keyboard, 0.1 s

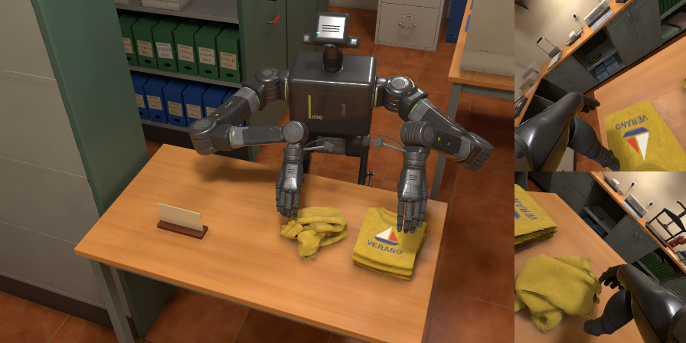R 61 1171 1253, 0 100 0, -22 0 -98, 78, tips 15 0 124, 21 93 125, 4 94 125, -12 94 122, -27 94 108. L 347 1079 1103, 0 100 0, 22 0 98, 96, tips 15 12 123, 21 -106 124, 4 -106 125, -13 -107 122, -28 -104 102. Base. Camera 1260, -3 64 77, 100 5 0

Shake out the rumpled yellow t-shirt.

R> a1 f7 w2 x10 thumb 0 1 0 index 0 -1 0 middle 0 -1 0 ring 0 -1 0 little 0 -1 0
